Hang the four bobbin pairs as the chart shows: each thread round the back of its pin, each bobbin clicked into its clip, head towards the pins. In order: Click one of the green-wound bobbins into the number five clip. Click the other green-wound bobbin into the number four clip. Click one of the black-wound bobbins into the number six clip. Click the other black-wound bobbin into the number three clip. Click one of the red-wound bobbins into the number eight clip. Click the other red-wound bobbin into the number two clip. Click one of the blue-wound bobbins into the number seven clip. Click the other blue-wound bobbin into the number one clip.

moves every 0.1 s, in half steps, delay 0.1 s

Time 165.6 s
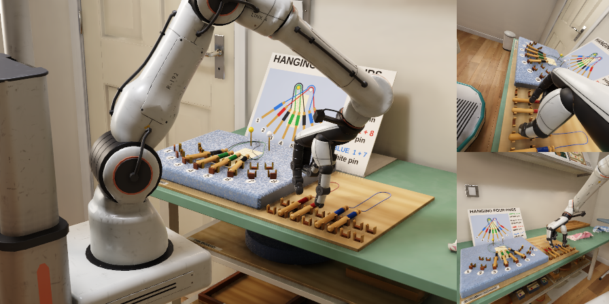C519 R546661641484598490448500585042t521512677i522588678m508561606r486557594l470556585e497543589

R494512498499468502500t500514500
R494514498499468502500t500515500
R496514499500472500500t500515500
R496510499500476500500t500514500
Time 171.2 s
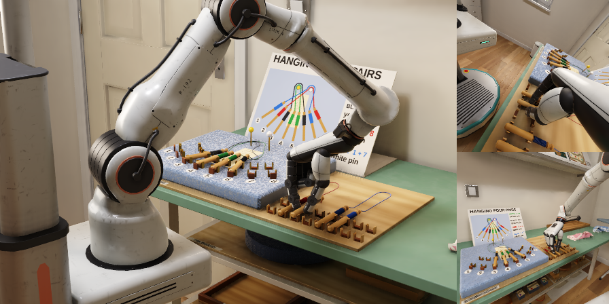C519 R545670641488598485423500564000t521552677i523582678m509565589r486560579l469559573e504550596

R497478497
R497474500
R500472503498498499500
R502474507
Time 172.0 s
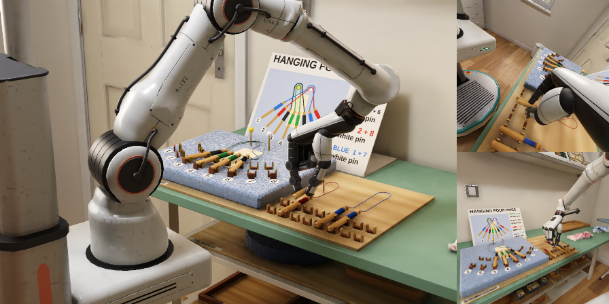C519 R546656646490598483420503560000t521552677i523582678m509565589r486560579l469559573e500547597

R494462540497482497500
R489464543497478497500
R486470546497476497500
R486476549497474497500
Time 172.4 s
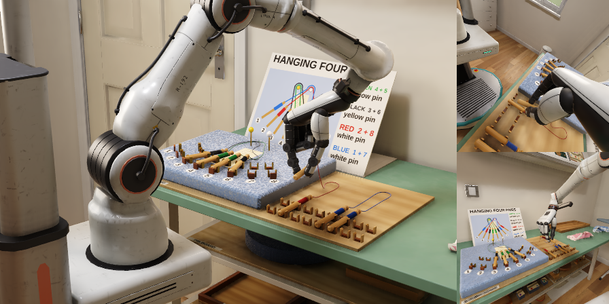C519 R545649654495598480413505549000t521552677i523582678m509565589r486560579l469559573e499549603

R484486552500474497500
R481494552500472497500
R479500551498472496500
R478500553498472496500
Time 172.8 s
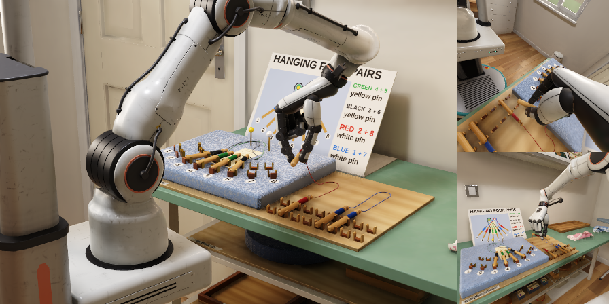C519 R542647667503598478404509527000t521552677i523581678m509565589r486560579l469559573e498553611

R478500550498472496500t503515495
R478500547500474497500
R473498546501474496500
R470500543501476496500
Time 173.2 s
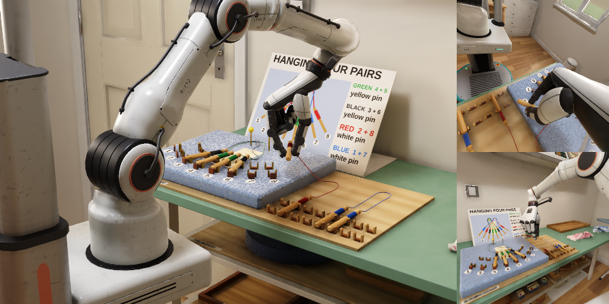C519 R538647677509597478401511509000t521552676i523582678m509565589r486560579l469559573e496557620

R469510539500480497500
R468524533501482498500
R472530526501486498500
R478526516500490500500
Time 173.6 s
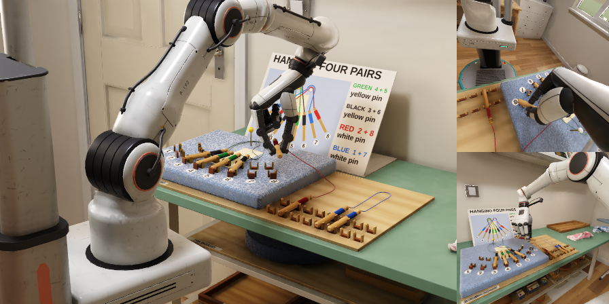C519 R531651685514597480401513494000t522552676i523582678m509565589r486560579l469559573e493560626

R486520509500494500500
R490514505
R494506500503498500500
hold
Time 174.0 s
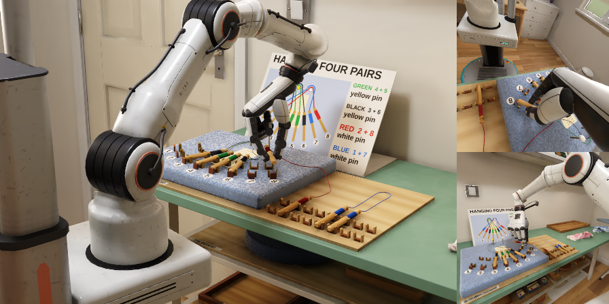C519 R528655688515597480401513490000t522552676i523582678m509565589r486560579l469559573e493562627

hold
hold
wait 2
R501496496
hold
